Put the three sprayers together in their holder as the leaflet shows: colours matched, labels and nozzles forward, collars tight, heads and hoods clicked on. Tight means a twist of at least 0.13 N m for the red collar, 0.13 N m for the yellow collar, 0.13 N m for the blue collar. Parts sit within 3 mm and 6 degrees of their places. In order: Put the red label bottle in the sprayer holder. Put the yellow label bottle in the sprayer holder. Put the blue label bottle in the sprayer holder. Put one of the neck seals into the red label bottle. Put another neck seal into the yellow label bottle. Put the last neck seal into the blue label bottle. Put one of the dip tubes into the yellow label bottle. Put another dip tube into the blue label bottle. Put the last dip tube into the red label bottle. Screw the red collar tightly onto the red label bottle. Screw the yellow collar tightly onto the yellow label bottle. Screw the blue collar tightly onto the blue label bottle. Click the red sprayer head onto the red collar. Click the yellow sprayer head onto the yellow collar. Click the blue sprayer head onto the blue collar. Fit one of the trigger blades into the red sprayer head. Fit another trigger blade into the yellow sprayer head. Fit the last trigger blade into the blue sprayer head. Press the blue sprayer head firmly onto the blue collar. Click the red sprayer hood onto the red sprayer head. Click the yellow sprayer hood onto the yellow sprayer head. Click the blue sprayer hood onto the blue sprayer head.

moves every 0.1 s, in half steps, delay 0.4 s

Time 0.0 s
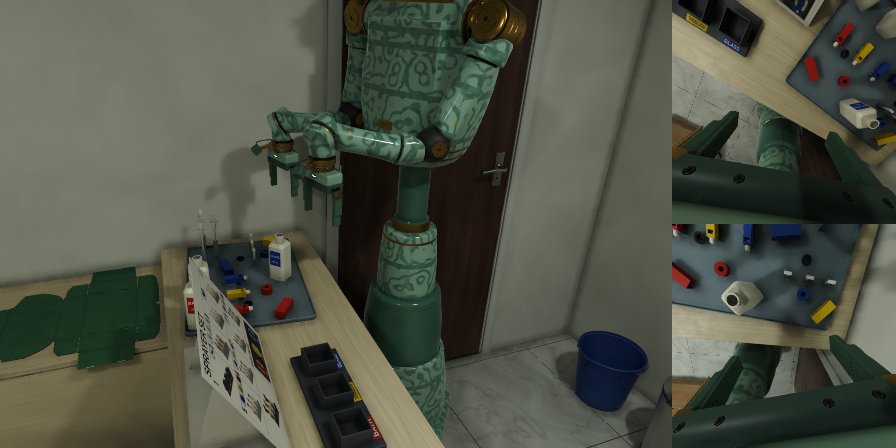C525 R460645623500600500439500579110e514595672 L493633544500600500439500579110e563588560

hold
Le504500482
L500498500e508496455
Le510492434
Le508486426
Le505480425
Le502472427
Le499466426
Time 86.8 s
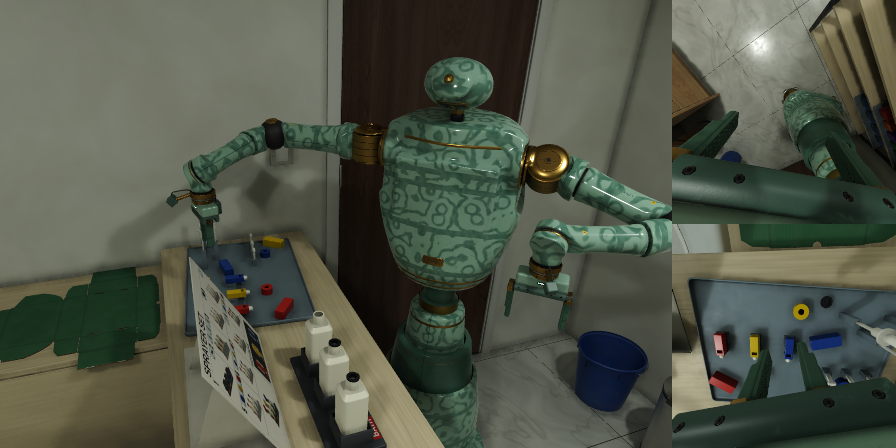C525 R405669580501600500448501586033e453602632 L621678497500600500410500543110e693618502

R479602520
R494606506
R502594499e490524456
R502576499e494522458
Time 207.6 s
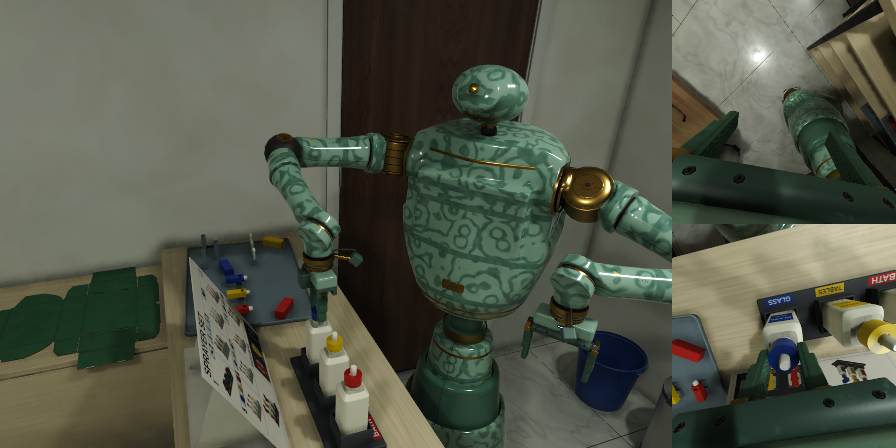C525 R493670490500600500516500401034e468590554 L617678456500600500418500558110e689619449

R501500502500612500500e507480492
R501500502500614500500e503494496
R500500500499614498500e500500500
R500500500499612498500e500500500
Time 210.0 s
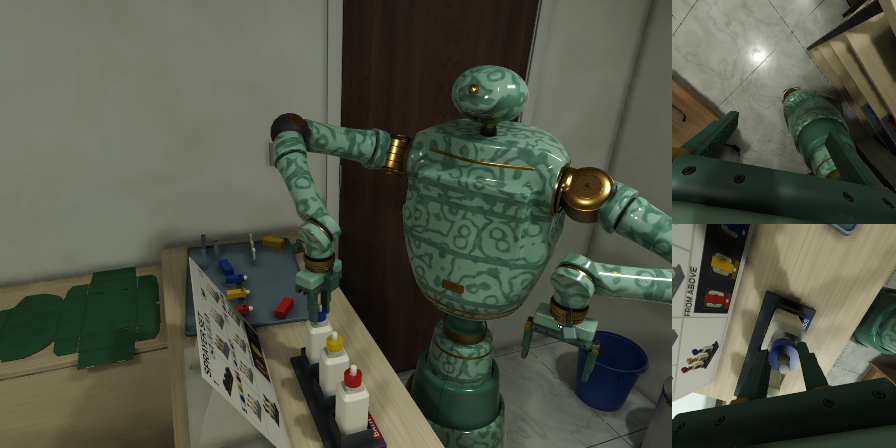C525 R493671490500600500559500581034e473578548 L617678456500600500418500558110e689619449

R501500502500456500500
R501498502500412500500
R501498502500390500500
R501498502500386500500
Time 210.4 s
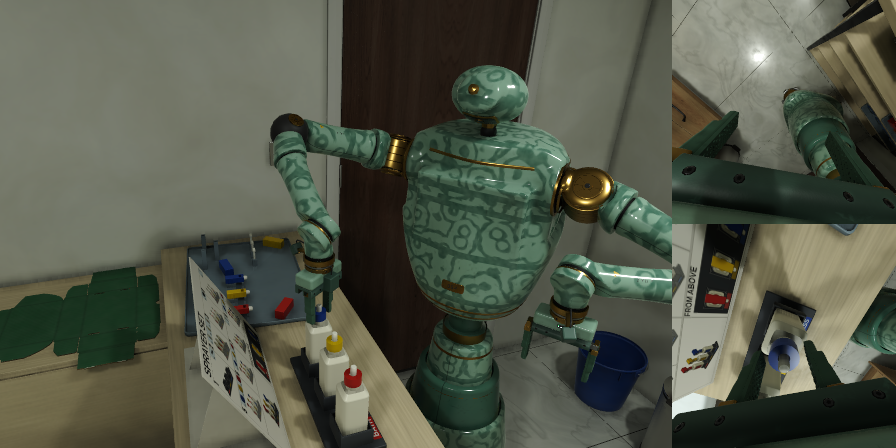C525 R493671490500600500559500581050e473579548 L617678456500600500418500558110e689619449

R501500502500388500500
R501500502500388500500
R500500500500386500500
R500500500500388500500
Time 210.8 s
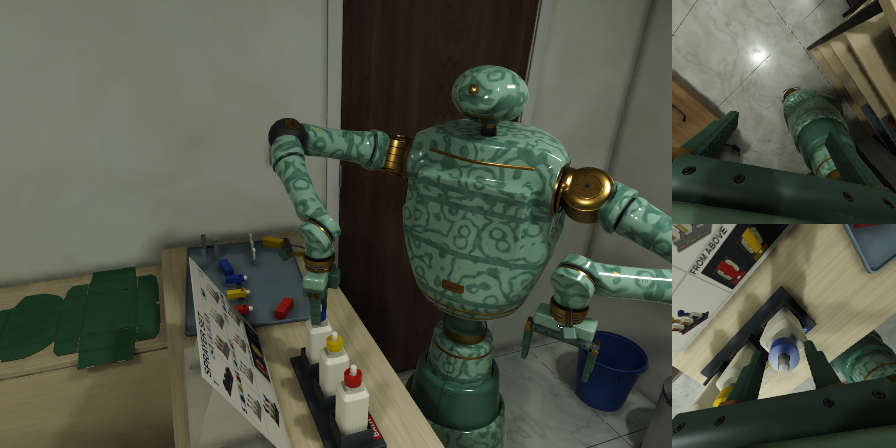C525 R493671490500600500500500600050e471584551 L617678456500600500418500558110e689619449

R498500501500388500500e495518507
R499500503500386500500
R499498503500388500500
R499498503500388500500
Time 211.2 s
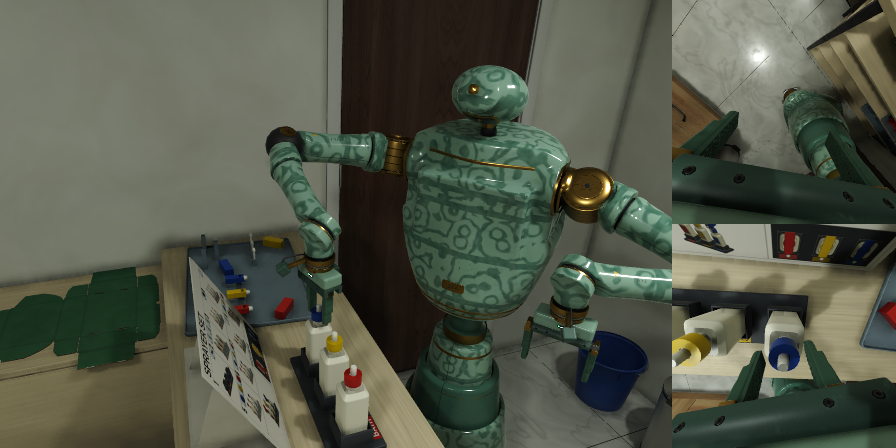C525 R493671490500600500427500568050e469590553 L617678456500600500418500558110e689619449

R498500501500388500500
R500500500500388500500
R500498500498386501500
R500498500498388501500
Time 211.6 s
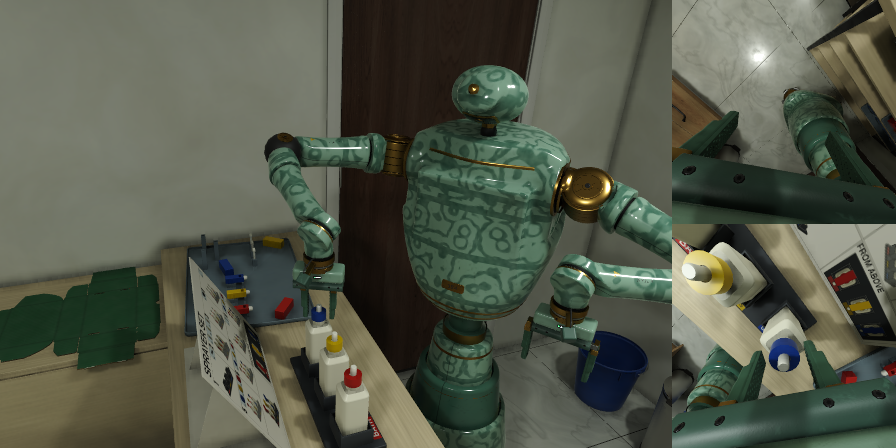C525 R493671490500600500400500492050e468594555 L617678456500600500418500558110e689619449

R500500500500386500500
R500500500501388502500e500514500
R500500500500388500500
R500500500500386500500
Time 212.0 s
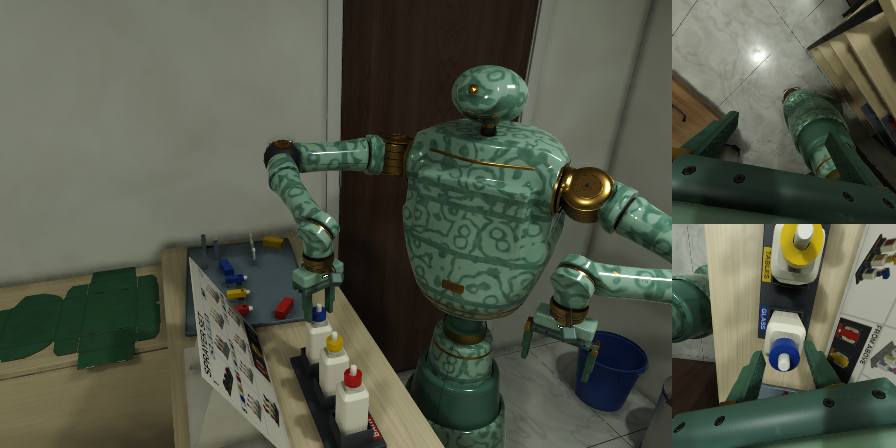C525 R493671490500600500448500415050e467599556 L617678456500600500418500558110e689619449

R500500500500386500500
R500500500498394501500
R500500500500432500500
R500498500500476500500
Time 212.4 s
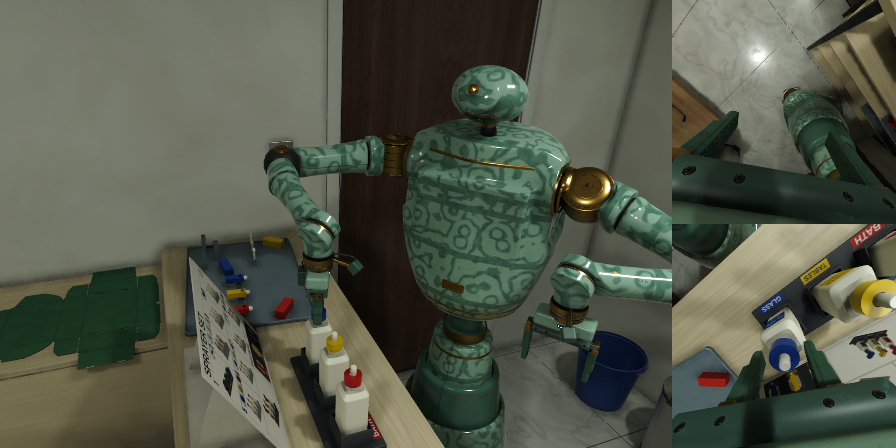C525 R493671490500600500517500401050e467603556 L617678456500600500418500558110e689619449

hold
R500500500500500500460
R501500502500500500460
R501500502500500500462
